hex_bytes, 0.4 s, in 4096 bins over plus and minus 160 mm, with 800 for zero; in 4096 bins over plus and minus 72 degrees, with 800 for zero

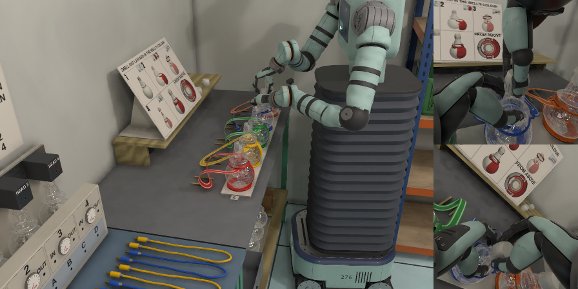R 158 626 1623, 0 100 1, -89 -1 46, 30, tips 9 15 104, 19 56 105, 3 60 106. L 158 676 1621, 7 64 77, 98 9 -17, 34, tips 18 -16 104, 24 -58 105, 7 -67 105. Base. Camera 1596, -2 47 88, 100 5 0

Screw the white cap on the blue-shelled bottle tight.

8058038007FD8037848058157A880280787D805802870801800800800800800800C29800800800800800800800800800800800800
